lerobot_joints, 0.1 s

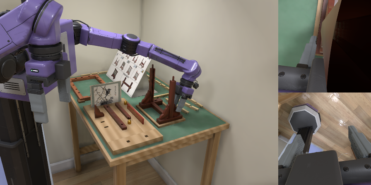R joints 170 90 42 122 -2 -159 106, 349 -383 367, 0 0 -100, 0 -100 0, 94. L joints 77 29 84 39 -39 -105 -97, 599 282 51, -26 -23 -94, -66 75 0, 34. Torso joints 847. Base. Camera 660 -843 653, -20 88 -43, 97 23 3
{"right_j1.pos": 170.4, "right_j2.pos": 89.7, "right_j3.pos": 41.9, "right_j4.pos": 121.9, "right_j5.pos": -1.6, "right_j6.pos": -159.0, "right_j7.pos": 106.1, "right_grip.pos": 100, "left_j1.pos": 77.5, "left_j2.pos": 28.6, "left_j3.pos": 84.4, "left_j4.pos": 38.8, "left_j5.pos": -38.9, "left_j6.pos": -105.5, "left_j7.pos": -97.3, "left_grip.pos": 36, "t1.pos": 847.4, "forward.pos": 0.0, "left.pos": 0.0, "turn_left.pos": 0.0}

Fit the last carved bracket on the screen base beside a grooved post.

{"right_j1.pos": 170.4, "right_j2.pos": 89.7, "right_j3.pos": 41.9, "right_j4.pos": 121.9, "right_j5.pos": -1.5, "right_j6.pos": -159.1, "right_j7.pos": 106.2, "right_grip.pos": 100, "left_j1.pos": 79.6, "left_j2.pos": 28.9, "left_j3.pos": 84.3, "left_j4.pos": 38.2, "left_j5.pos": -36.9, "left_j6.pos": -108.6, "left_j7.pos": -96.2, "left_grip.pos": 36, "t1.pos": 847.5, "forward.pos": 0.0, "left.pos": 0.0, "turn_left.pos": 0.0}
